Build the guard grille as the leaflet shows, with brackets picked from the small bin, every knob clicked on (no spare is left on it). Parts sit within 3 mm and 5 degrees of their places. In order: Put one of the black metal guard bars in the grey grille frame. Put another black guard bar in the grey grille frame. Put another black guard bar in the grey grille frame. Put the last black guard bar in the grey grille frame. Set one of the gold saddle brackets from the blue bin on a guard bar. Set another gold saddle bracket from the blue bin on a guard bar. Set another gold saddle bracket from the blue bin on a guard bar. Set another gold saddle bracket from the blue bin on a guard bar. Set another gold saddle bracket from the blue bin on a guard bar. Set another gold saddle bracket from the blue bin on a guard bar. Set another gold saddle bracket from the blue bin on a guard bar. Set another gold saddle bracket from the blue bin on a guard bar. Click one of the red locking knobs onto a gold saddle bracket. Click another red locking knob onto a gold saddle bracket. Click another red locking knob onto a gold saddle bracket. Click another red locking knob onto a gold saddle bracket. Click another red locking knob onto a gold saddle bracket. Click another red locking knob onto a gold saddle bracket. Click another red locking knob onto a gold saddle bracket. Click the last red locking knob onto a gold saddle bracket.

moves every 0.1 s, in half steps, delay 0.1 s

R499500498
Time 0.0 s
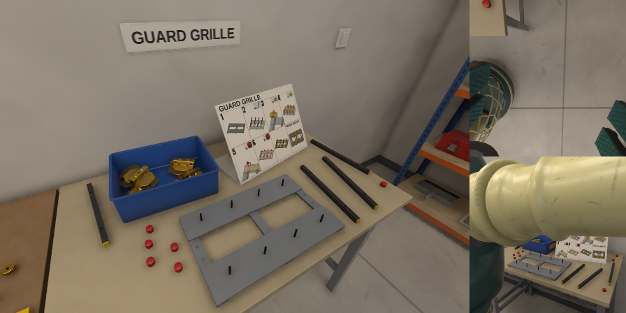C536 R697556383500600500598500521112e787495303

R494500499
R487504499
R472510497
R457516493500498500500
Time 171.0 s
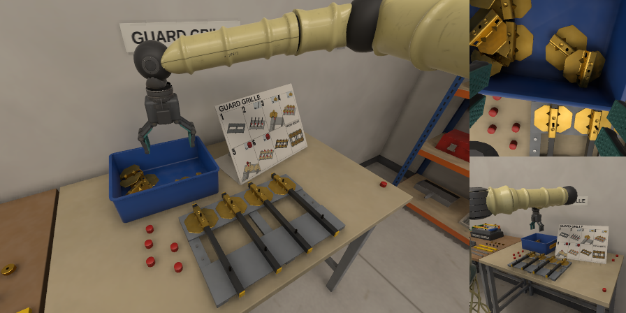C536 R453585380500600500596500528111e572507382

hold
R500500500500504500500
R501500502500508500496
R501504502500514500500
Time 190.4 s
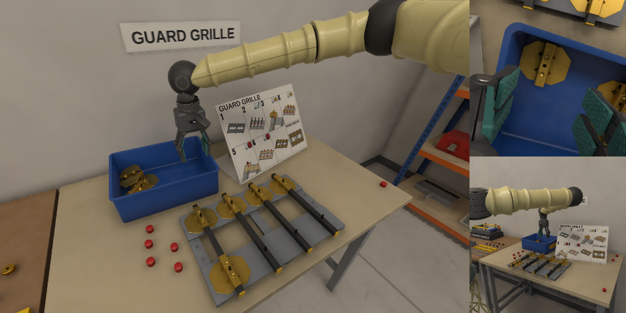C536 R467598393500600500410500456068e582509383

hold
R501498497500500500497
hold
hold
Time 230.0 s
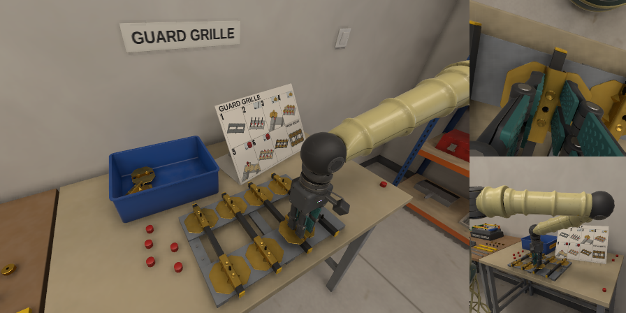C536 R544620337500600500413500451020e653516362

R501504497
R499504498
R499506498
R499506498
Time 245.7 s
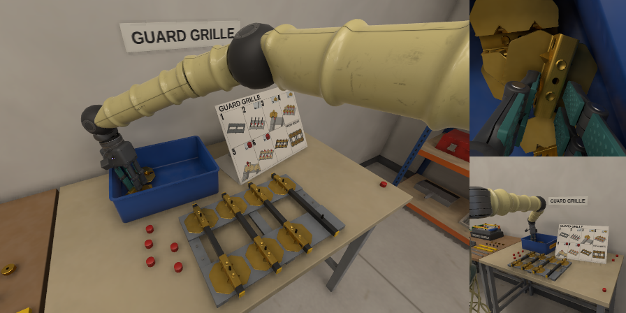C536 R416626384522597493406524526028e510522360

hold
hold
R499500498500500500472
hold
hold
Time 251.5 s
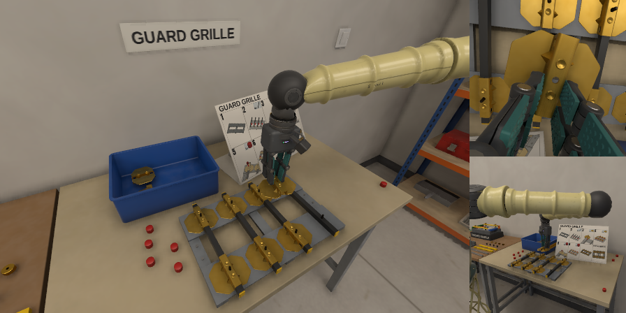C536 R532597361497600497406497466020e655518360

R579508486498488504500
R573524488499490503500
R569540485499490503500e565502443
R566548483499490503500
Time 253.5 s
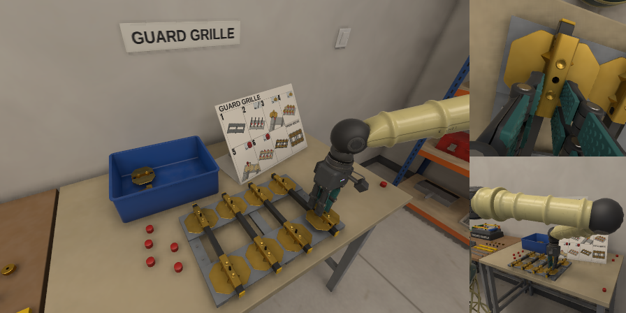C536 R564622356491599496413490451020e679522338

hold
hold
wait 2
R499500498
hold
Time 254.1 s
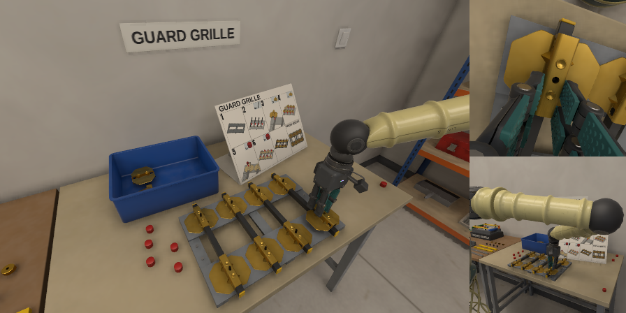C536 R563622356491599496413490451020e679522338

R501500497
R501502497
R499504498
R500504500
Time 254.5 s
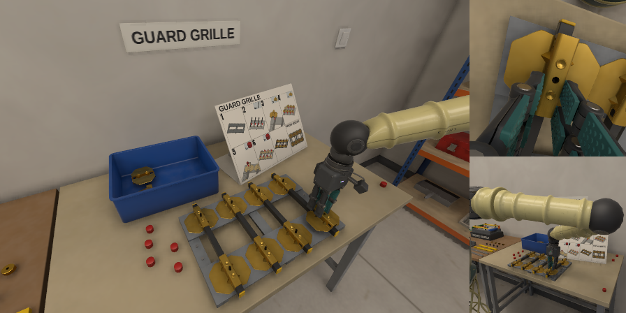C536 R564622355491600495413490451020e679522339

R500508500
R500512500
R500498500
hold
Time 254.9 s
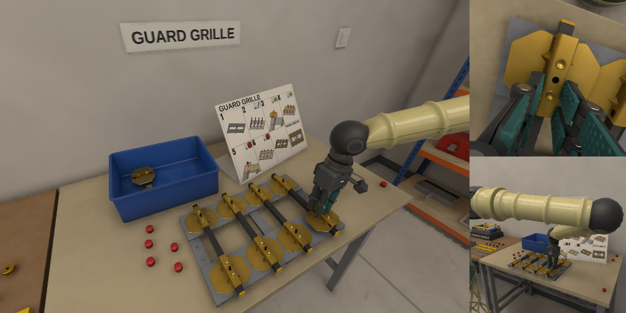C536 R564622355491600496413490451020e679522339

hold
R499498498
hold
hold
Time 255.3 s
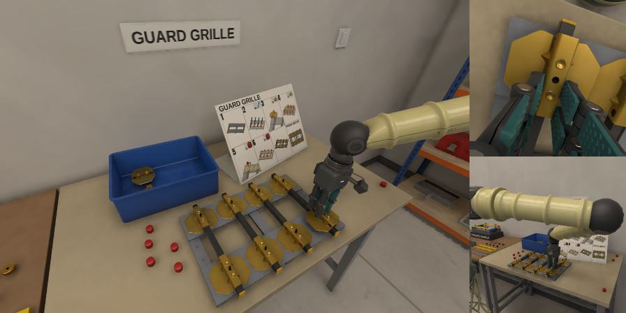C536 R564623355491599496413490451020e679522338

hold
R500500500
hold
R497500499
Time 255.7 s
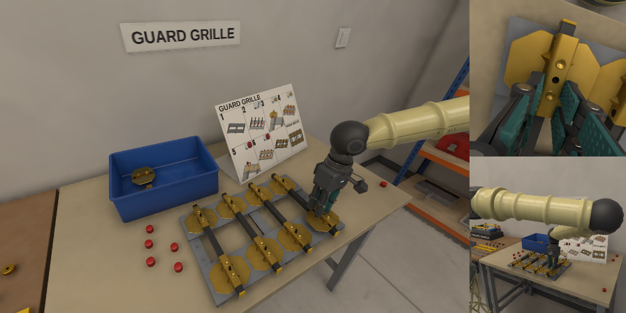C536 R563623356491599496413490451020e679522339

hold
R500500500
R500502500
hold
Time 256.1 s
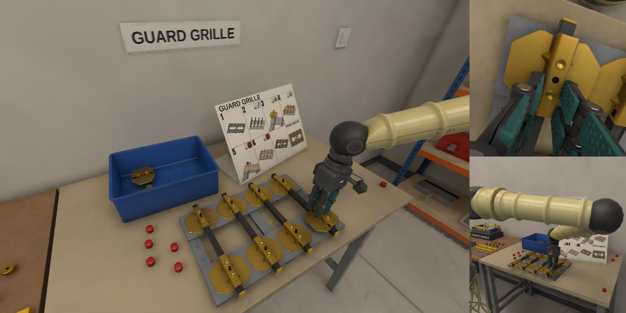C536 R563623356491599496413490451020e679522339

R497500499
hold
R499500498
hold
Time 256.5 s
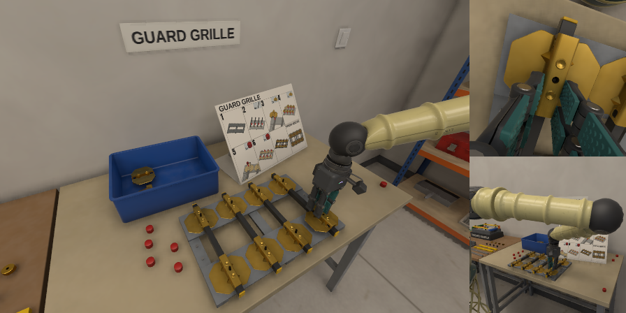C536 R563624356491600496413490451020e678522339

R499500498
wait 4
R499500498
R500502500
R502504499
R502506499
R500506500
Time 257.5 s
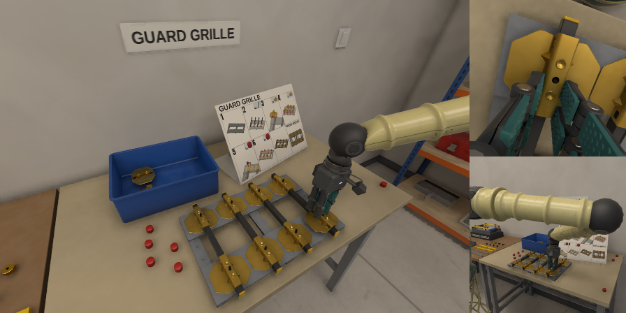C536 R563625356491599496413490451020e678522339

R499506498
R499506498
R499506498
R501506497
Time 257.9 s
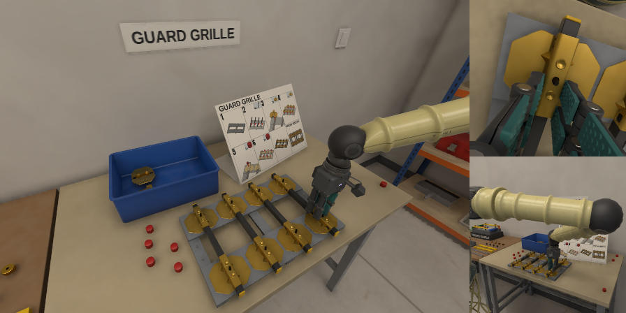C536 R563627356491600496413490451020e677522340

R499504496
R499502496
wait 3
R499498498500500500500
hold
hold
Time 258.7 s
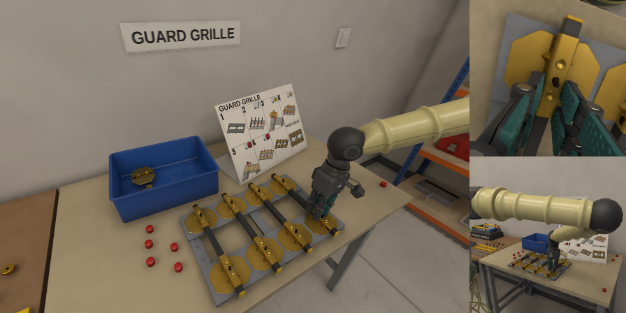C536 R563627356492600496413491451020e677522341

hold
R499500498500500500515
R499500498500500500514
R500498500
hold
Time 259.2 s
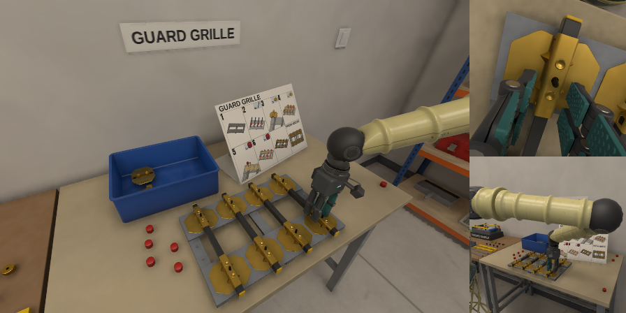C536 R563627356492600496413491451034e677522341

hold
hold
R501492497
R501482497
R502466499
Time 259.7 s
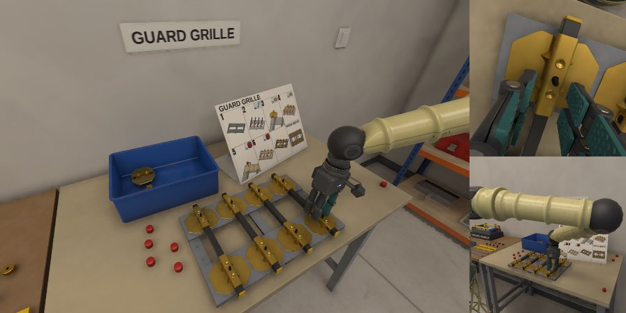C536 R563624356491600496413490451034e678522340

R502456499
R500460500
R502474499
hold
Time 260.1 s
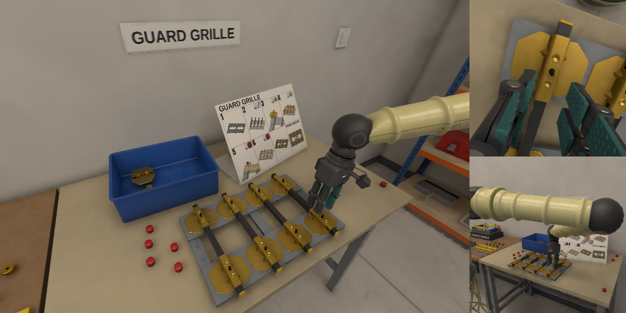C536 R564617356491600496413490451034e681521337

R500496500
hold
hold
R493496497500498500500
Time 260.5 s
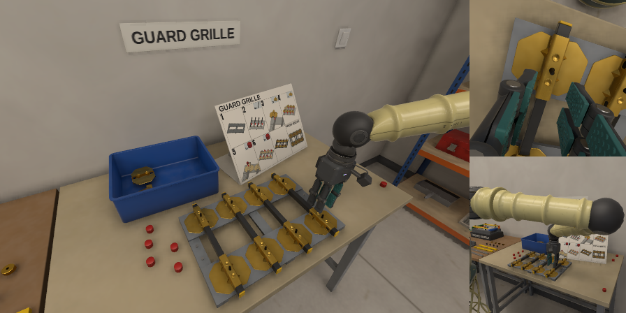C536 R564617356491600496413490451034e681521337

R487490494500494500500
R474482493500488500500
R460474490500484500500
R444468487502478499500
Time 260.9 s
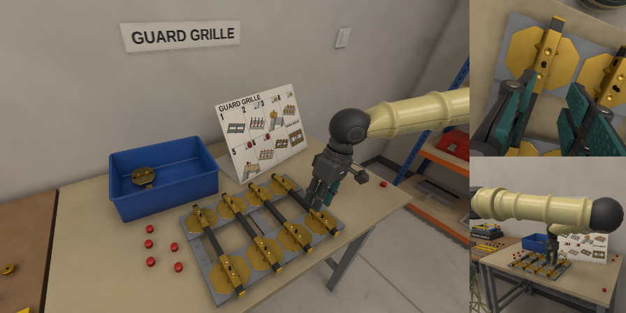C536 R557612354492600495419491443034e677521341

R428466485502472499500
R417476480502466499500
R415490477502464499500
R415496477503464501500
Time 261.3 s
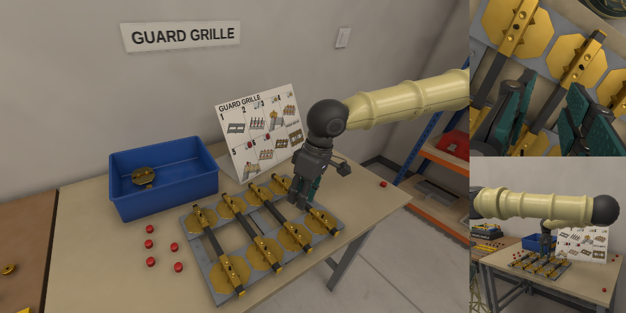C536 R542608351494600495433492426034e661519356

R414496478503466501500
R415498479503466501500
R416500481503464501500
R415502477502464499500
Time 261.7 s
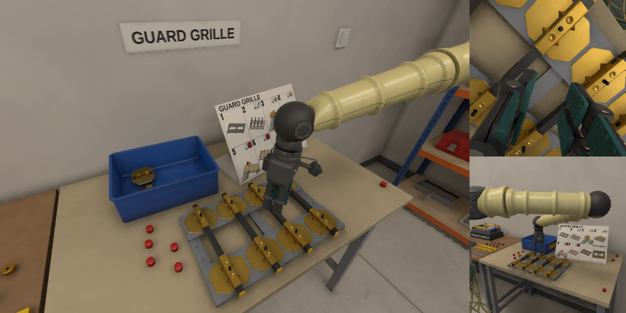C536 R523608346495600496455494411034e639515370

R418502473502464499503
R417504476503464501500
R416504478503464501500
R418500477503466501495
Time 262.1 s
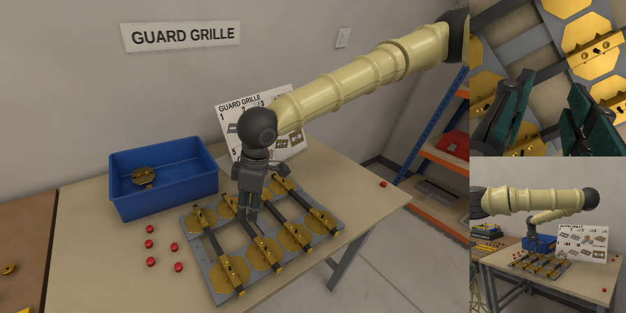C536 R505609341498600496481496402037e613510379

R418496477503466501500
R420496476503464501500
R420496476503464501500
R417498480502466499500e398494505
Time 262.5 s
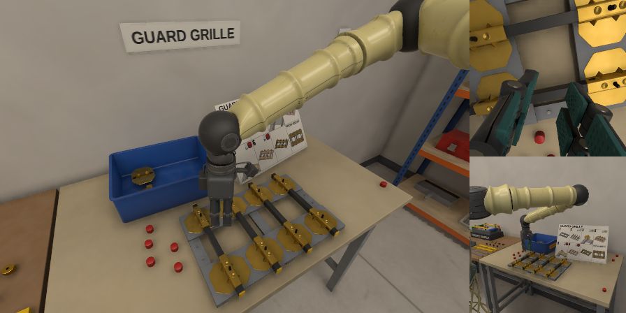C536 R485609336499600498511498401032e590506382

R416502481502466499500
R421508485503466501500
R427514488503468501500
R437524489501474502500
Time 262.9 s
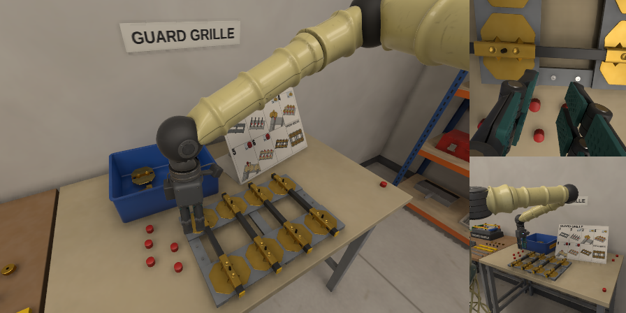C536 R468612333500600499535499406032e569505382

R444532487501480502500
R456536488501486502500
R471538488501488502500
R486536493
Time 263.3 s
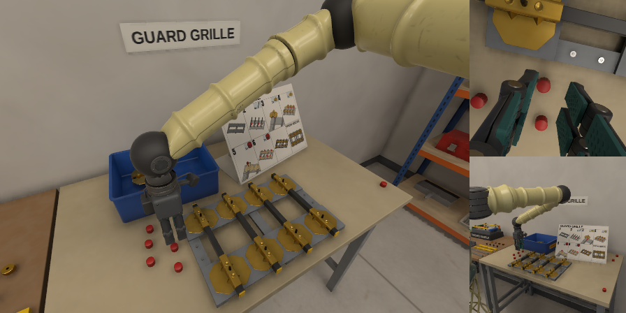C536 R460620331500600500545500410032e555506380

R492532496e483520497
R499528498500500500500
R500522500
R500512500
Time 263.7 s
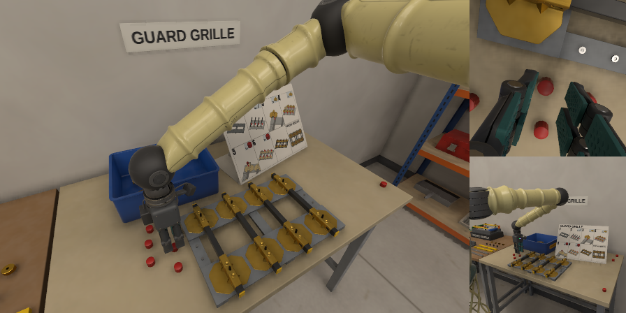C536 R459625331500600500545500411032e553509379

R499506498
hold
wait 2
R499500498
R499504498
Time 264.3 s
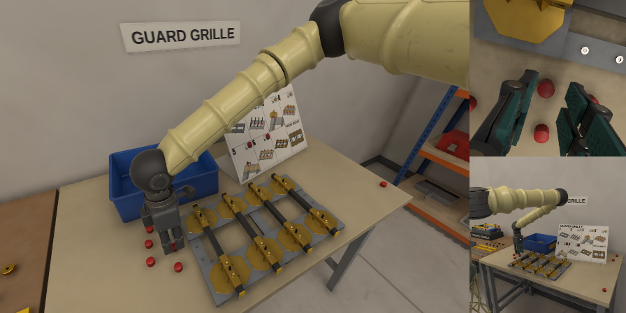C536 R459626331500600500545500411032e552510379

R500510500
R502516499
R501518497
R501518497
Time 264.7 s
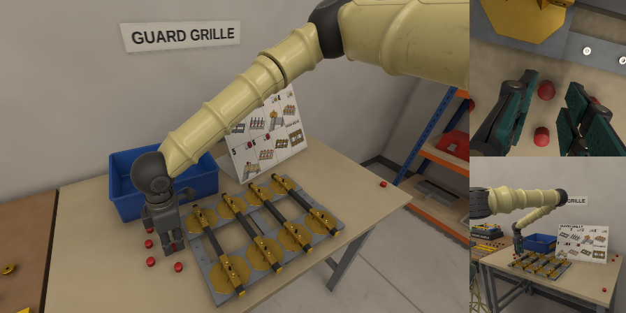C536 R459629330500600500545500411032e551511379

R501516497
R501514497
R499510498
R499506498
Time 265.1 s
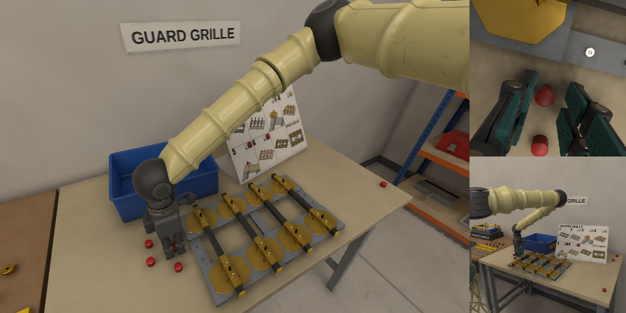C536 R459632330500600500545500411032e550512379

R499504498
hold
R499500498
hold
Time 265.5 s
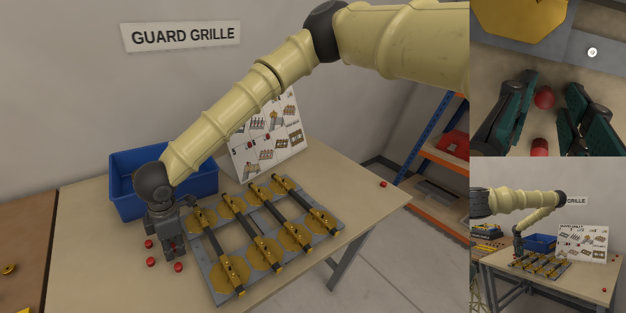C536 R459633330500600500545500410032e549513379

hold
hold
R502500499500500500468
hold
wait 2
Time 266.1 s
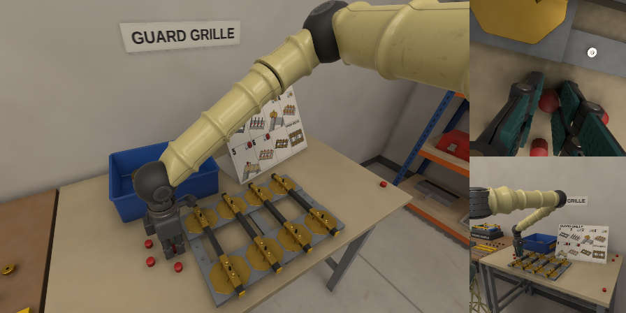C536 R459633330500600500545500411016e549513379

hold
R499498498
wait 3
R500494500
R500486500
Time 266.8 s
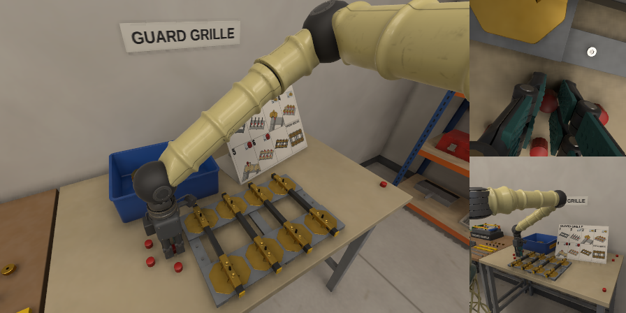C536 R459633330500600500545500411016e549512379

R500470500
R501456502
R506442506e529480507
R510432512
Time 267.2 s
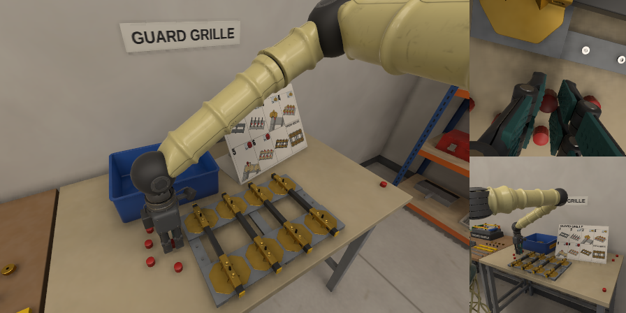C536 R459624331500600500545500410016e554509380

R520436527
R531446540
R539464551
R543480555
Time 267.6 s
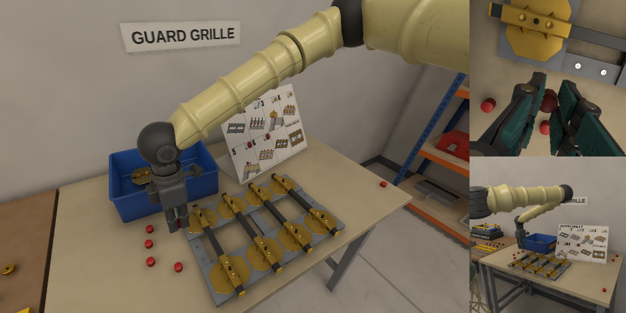C536 R466612339499600500545500411016e567504382

R539494551
R530500542
R521506529502500499500e530510502
R515506519
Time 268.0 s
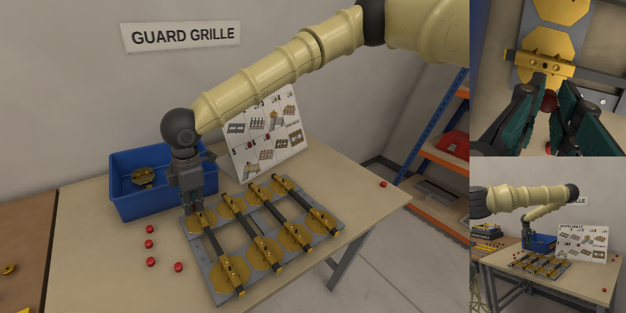C536 R473612349500600500545500411016e577505383

R510508515
R509506513
R509506511
R507506507
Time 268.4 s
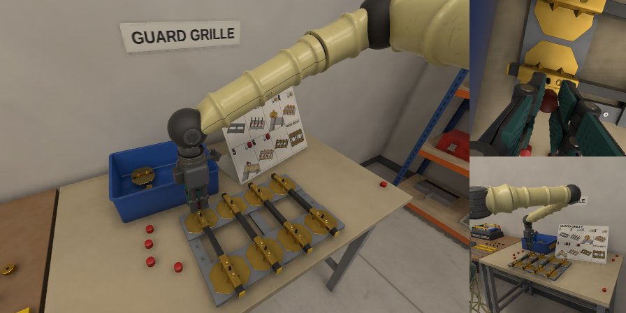C536 R475614352500600500545500410016e580506383

R505504504
hold
hold
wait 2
R500500500
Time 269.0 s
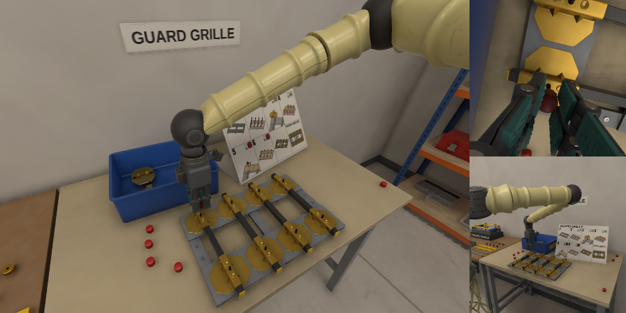C536 R475614352500600500545500410016e580506383

R500502500
R502506499
R501510497
R499514498
R499514498
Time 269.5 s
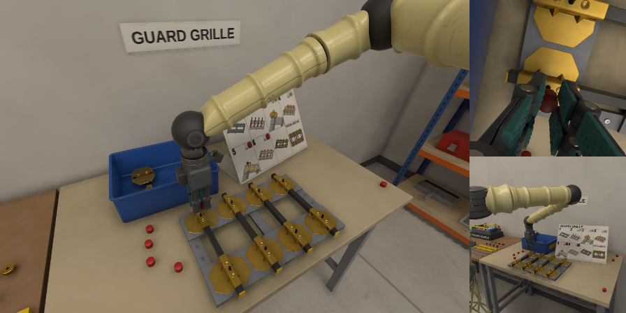C536 R476616352500600500545500410016e579507383

R499512498
R501510497
R501508497
R499508498
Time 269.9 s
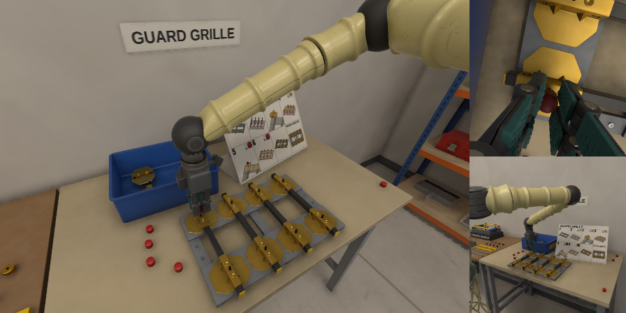C536 R475619352500600500545500410016e578507383

R499506498
R499504498
R499504498
R502504499
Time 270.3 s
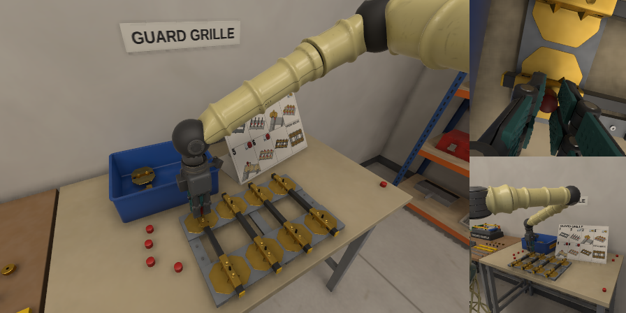C536 R475620352500600500545500410016e578507383

hold
hold
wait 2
R499500496
hold
